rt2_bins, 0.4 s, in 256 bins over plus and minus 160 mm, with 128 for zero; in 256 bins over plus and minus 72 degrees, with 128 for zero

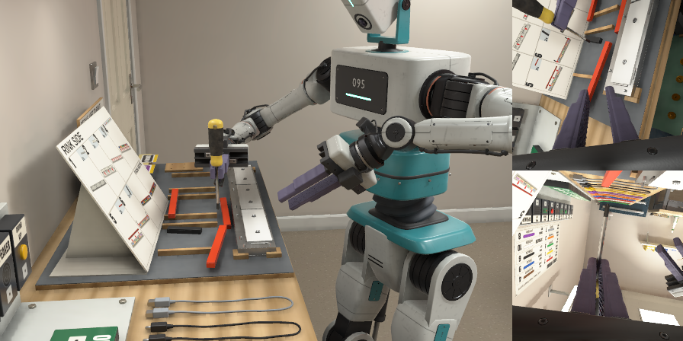R 509 -14 167, 46 89 0, -89 46 0, 5. L 424 159 144, 57 -59 -57, -76 -11 -64, 24. Base. Camera 972 1128 531, -42 -86 -28, -90 44 -1

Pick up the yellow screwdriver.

0 128 128 128 128 128 128 255 143 95 124 101 134 140 206 128 128 128
